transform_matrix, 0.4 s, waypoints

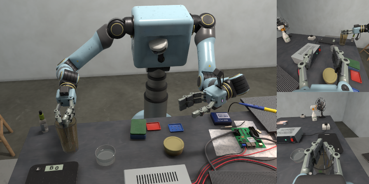R 649 -460 151, 97 -1 -23, -1 -100 0, 2. L 700 -31 207, 36 -92 -15, -93 -36 -9, 60. Camera 1334 -270 696, -84 9 -54, 11 99 0
right matrix: 0.230 -0.006 0.973 0.649 0.002 -1.000 -0.006 -0.460 0.973 0.003 -0.230 0.151; gripper: 0.002
left matrix: -0.026 -0.931 0.365 0.700 -0.171 -0.355 -0.919 -0.031 0.985 -0.087 -0.150 0.207; gripper: 0.060

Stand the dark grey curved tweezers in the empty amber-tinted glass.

right matrix: 0.231 -0.006 0.973 0.649 0.002 -1.000 -0.006 -0.460 0.973 0.003 -0.231 0.150; gripper: 0.016
